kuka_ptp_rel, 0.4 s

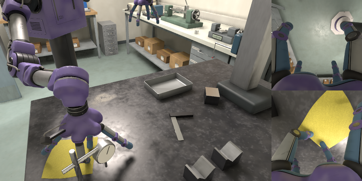R joints 39 36 60 74 -129 -88, 628 -610 19, 0 0 -100, -45 89 0, 39, tips 0 -29 179, 143 0 160, 0 29 179, -143 0 160. L joints -8 131 121 -78 74 -85, 444 406 243, 0 0 -100, 0 -100 0, 195, tips 0 110 179, 110 0 179, 0 -110 179, -110 0 179. Camera 955 -931 528, -34 77 -53, 92 39 -2

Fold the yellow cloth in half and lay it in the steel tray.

R: PTP_REL {A1 0.07, A2 -0.09, A3 0.01, A4 -0.06, A5 -0.06, A6 0.08}
R: GRIP(23.7)
R: SET_thumb({thumb_x 0.0, thumb_y 7.0, thumb_z -3.1})
R: SET_index({index_x -12.9, index_y 0.0, index_z 11.5})
R: SET_middle({middle_x -0.1, middle_y -9.0, middle_z -4.5})
R: SET_ring({ring_x 13.3, ring_y 0.0, ring_z 11.3})
L: PTP_REL {A1 0.07, A2 -0.16, A3 0.02, A4 -0.17, A5 0.13, A6 0.00}
